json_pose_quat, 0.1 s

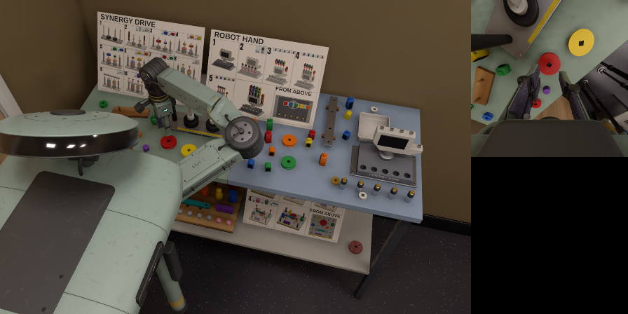R 616 57 89, 0 0 -100, -76 -65 0, 35. Base. Camera -271 -419 1175, 60 15 -79, 25 -97 0
{"arm": {"position": [0.616, 0.057, 0.089], "rotation": [0.001, 0.907, -0.420, 0.002], "gripper": 0.035}, "base": [0.000, 0.000, 0.000]}

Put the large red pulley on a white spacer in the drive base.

{"arm": {"position": [0.616, 0.057, 0.085], "rotation": [0.001, 0.908, -0.420, 0.002], "gripper": 0.070}}
